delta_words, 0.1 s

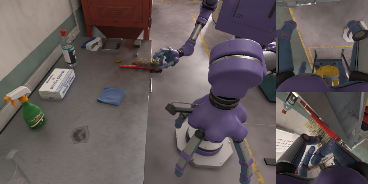R 123 652 1008, -87 12 -47, 48 -1 -88, 6, tips 0 -9 174, -26 0 113, 26 17 178, -50 0 179. L 199 450 263, 7 100 -5, -58 8 81, 195, tips 0 110 179, 110 0 179, 0 -110 179, -110 0 179. Camera 702, 1 67 74, 100 -1 0

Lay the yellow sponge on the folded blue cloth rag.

R left 1 away 5 tipleft 1 close 6t500504497i500500500m496491496r500500500 L right 0
